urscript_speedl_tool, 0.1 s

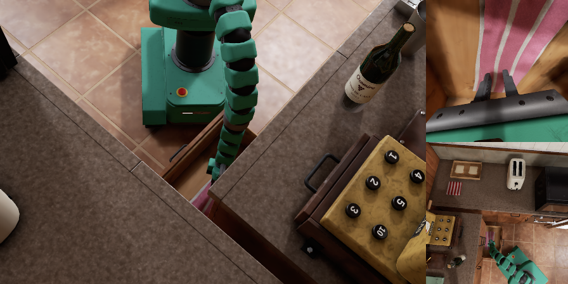R 215 1702 600, -8 93 -37, 98 0 -22, 26. Camera 1874, 11 90 42, 99 -12 0

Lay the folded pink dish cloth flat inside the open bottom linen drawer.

speedl(in_tool([-0.165, -0.077, 0.080, 0.02, -0.10, 0.05]), a=5)
rq_move(196)
